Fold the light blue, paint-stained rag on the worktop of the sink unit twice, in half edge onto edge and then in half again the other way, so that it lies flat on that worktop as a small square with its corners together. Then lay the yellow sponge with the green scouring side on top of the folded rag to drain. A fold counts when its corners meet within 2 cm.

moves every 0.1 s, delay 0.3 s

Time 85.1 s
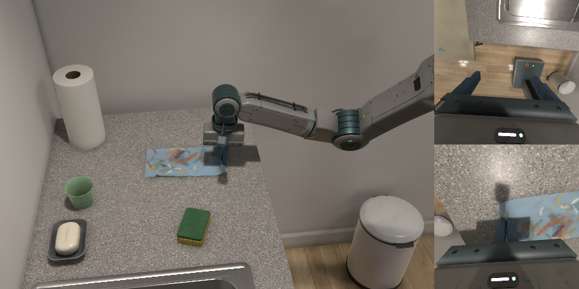C541 R502745509494600500400494501003e592718513 L566676311500600500489500599110e631561292

hold
hold
hold
hold
hold
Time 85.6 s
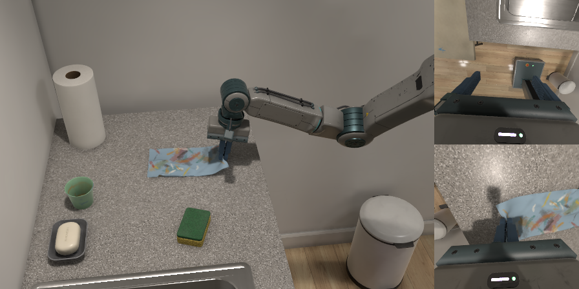C541 R503741509486599500401486501003e595718516 L566676311500600500489500599110e632561292

R515499498500500504500
R528499497500500507500
R539500496500500509500
R543499496500500508500
R545498495500500507500
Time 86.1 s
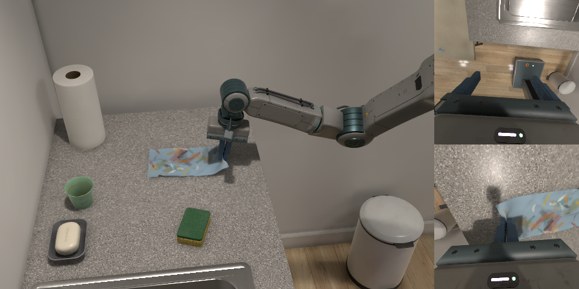C541 R503741509485599500401485501003e596718516 L566676311500600500489500599110e632561292

R544497495500500506500
R532494495
R518490497500500502500
R500483499
R490480500
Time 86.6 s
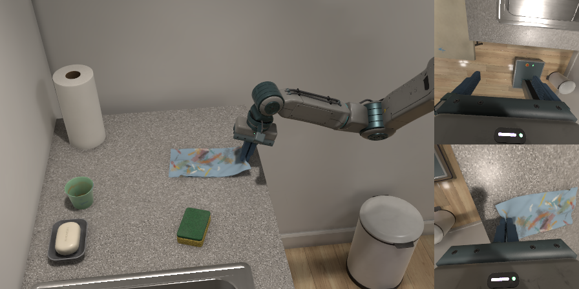C541 R520741507474597500403474501003e616721528 L566676311500600500489500599110e632561292

R489483500
R493490500
hold
hold
hold
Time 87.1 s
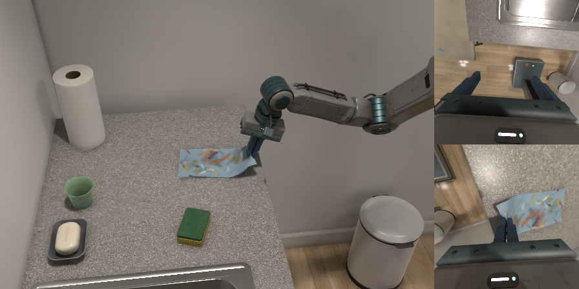C541 R522735507473596500404473501003e616719530 L566676311500600500489500599110e631561292

hold
R501499500
R493495500
R478487500
R464481501500500499500
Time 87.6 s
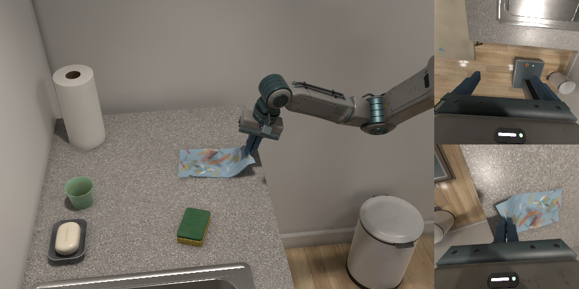C541 R521734507473596500404473501003e615719530 L566676311500600500489500599110e631561292

R454481501500500497500
R451485501500500494500
R450492501500500491500
R450498501500500488500
R452504501500500485500
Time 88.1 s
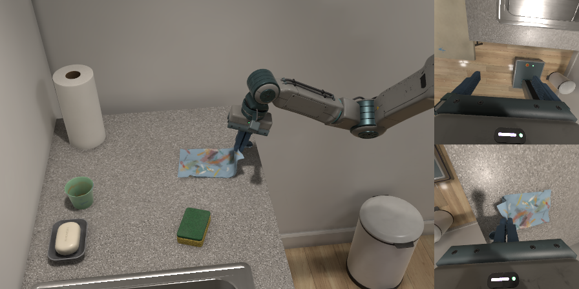C541 R512730507474597500403474501003e604718524 L566676311500600500489500599110e631561292

R454510501500500482500
R458517500500500479500
R464523500500500478500
R471527500500500478500
R480528500500500480500
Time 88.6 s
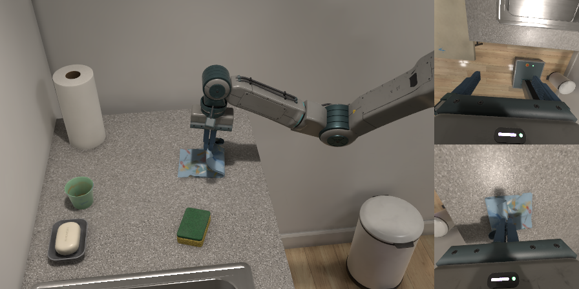C541 R491730507492600500400492501003e579710508 L566676311500600500489500599110e632561292

R488529501500500484500
R494525500500500489519
R499517501501500494500
hold
hold
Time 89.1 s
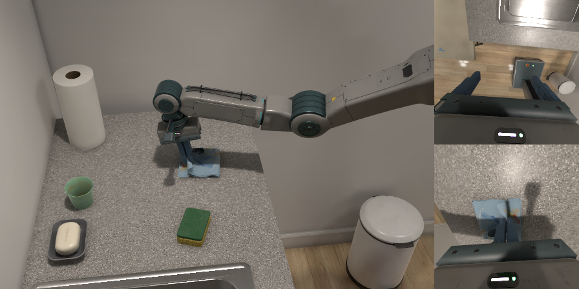C541 R478741507522598499402522501003e557689496 L566676311500600500489500599110e632561292

R502499500
hold
R500494500
R495483500
R491474500500500501500
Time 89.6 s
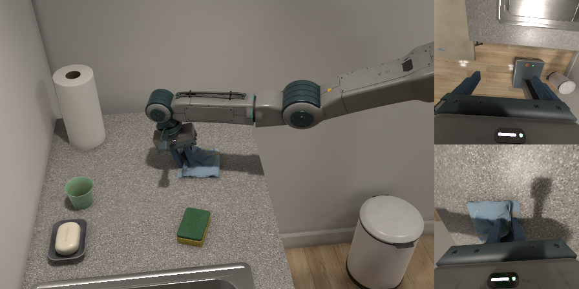C541 R478745507527596500404527501022e552682494 L566676311500600500489500599110e632561292

R490470500500500503500
R493474500500500507500
R494478501501500512500
R496483501501500516500
R498486501502500520500
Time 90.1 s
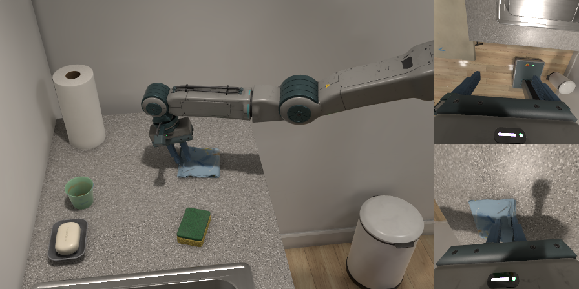C541 R475739507526597500403526501022e550678493 L566676311500600500489500599110e632561292

R499490501502500522500
R500493501502500523500
R501495500501499520500
R501497499500499514500
hold
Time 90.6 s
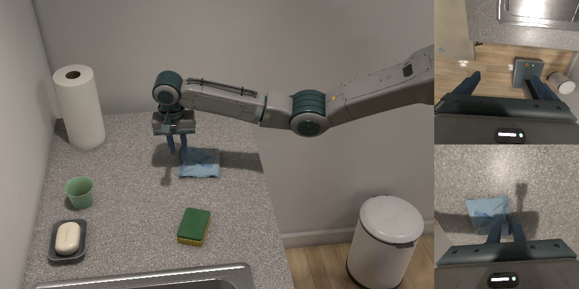C541 R472733507504600502400504502022e560693497 L566676311500600500489500599110e632561292

R501498500500500502500
hold
hold
R506495478499502504540
R510491456498504507540
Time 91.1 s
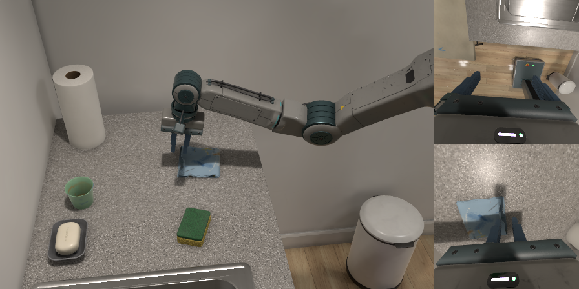C541 R472732507485599502401485501022e568702501 L566676311500600500489500599110e632561292

R515490436497506509540
R516490429497507509540
R517494428496507507540
R516497428496507506528
R516502429495507504500
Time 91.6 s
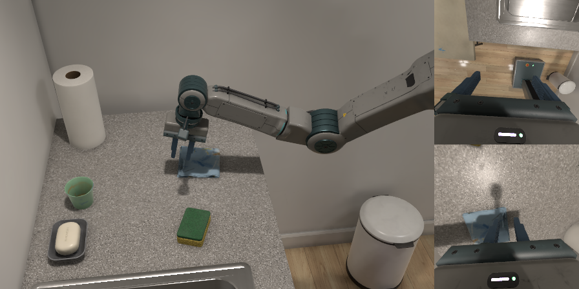C541 R475730496480598502402480505040e571707496 L566676311500600500489500599110e632561292

R516505429495506503500
R516509430494506502500
R515511434494506501500
R511509453
R507505474
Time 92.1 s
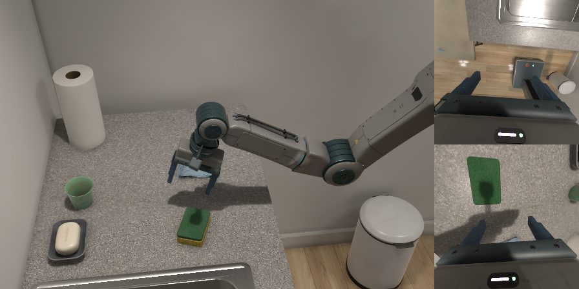C541 R481729467472596499405472516089e578717476 L566676311500600500489500599110e632561292

hold
R501500500
hold
hold
hold
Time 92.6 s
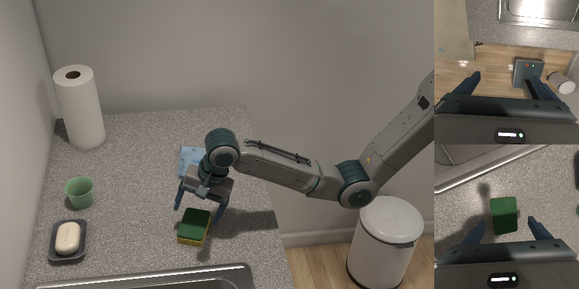C541 R486733449471596496406472522089e583719462 L566676310500600500489500599110e632561292

R500500499501501492500
R499501499502501485500
R498505499503502479500
R499509500503501478500
R500513500502501483500
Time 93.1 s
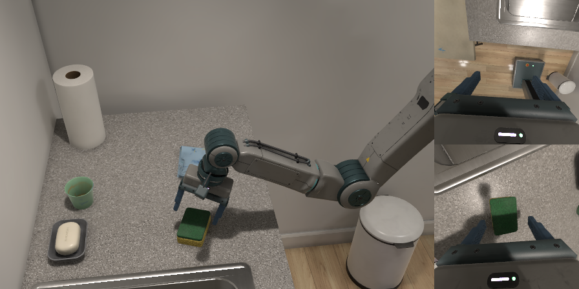C541 R486733449472596496406474522089e582719462 L566676311500600500489500599110e632561292

R501516500501501488500
R501522500
R502527501
R501522501
hold
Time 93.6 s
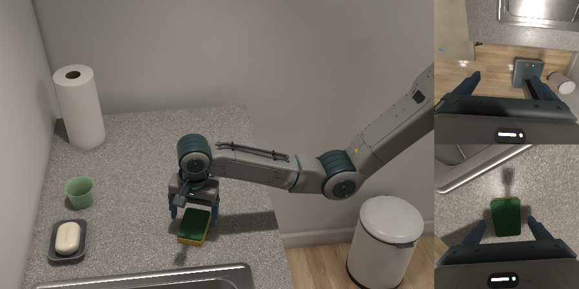C541 R485737448498600500403498523089e572710461 L566676311500600500489500599110e632561292

hold
R501500501500500500464
hold
hold
hold
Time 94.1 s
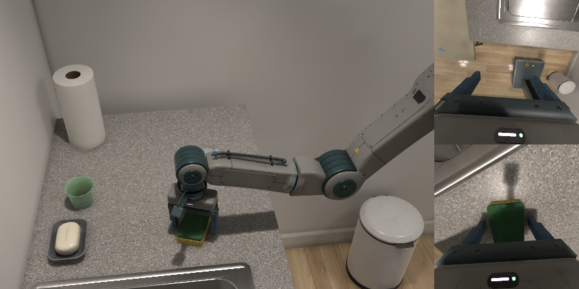C541 R485745448500600500403500524089e572710461 L566676311500600500489500599110e632561292

hold
hold
hold
hold
R501498501
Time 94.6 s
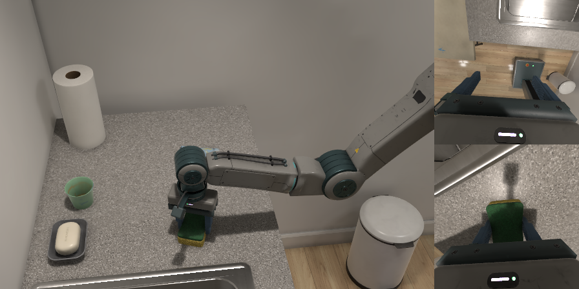C541 R485745448500600500403500524055e572710461 L566676311500600500489500599110e632561292

R501491502
R501484504
R501477509
R501476514
R501482513
R501489509
hold
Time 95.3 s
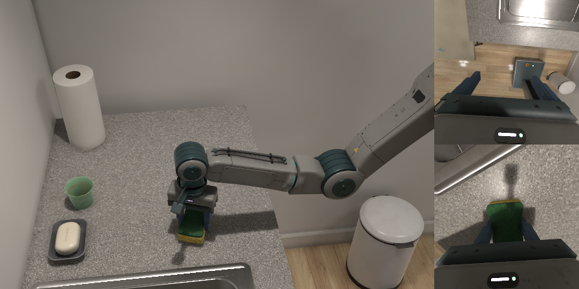C541 R485741449500600500403500524055e572710461 L566676311500600500489500599110e632561292

hold
hold
R502495514501498508500
R503491529501497515500
R504488547502495521500
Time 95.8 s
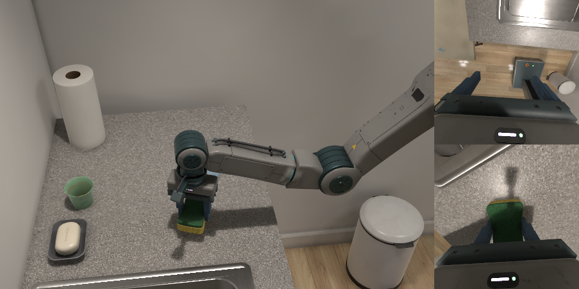C541 R485737452500600500403500524055e571709463 L566676311500600500489500599110e632561292

R504487557502494521500
R504488563502493517500
R504491566502492512500
R503496568502492503500
R503500569502492494500
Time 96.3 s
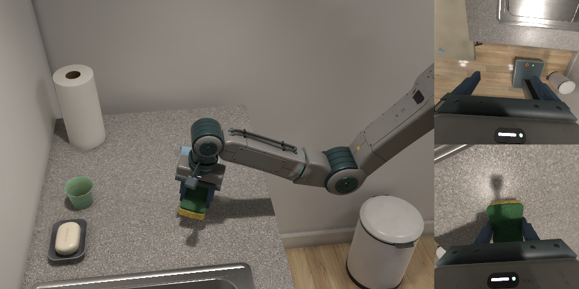C541 R485734463482598501404482519055e578716472 L566676310500600500489500599110e632561292

R503503568501493486500
R504505565500493482500
R504507557500494481500
R503509547499495482500
R496513529500497488500
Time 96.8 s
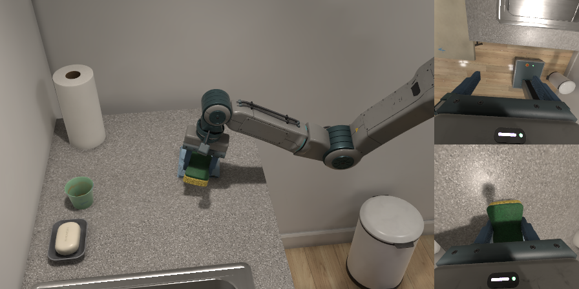C541 R486733491478598501403478508055e580716495 L566676311500600500489500599110e632561292

R489516513500498494500
R485517501
R485515497
R489513497
R492509498
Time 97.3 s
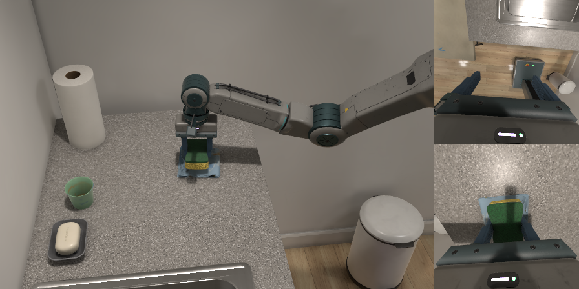C541 R485738508500600500400500502055e572706504 L566676311500600500489500599110e632561292

R496506499
R499502500500500500500
hold
hold
hold
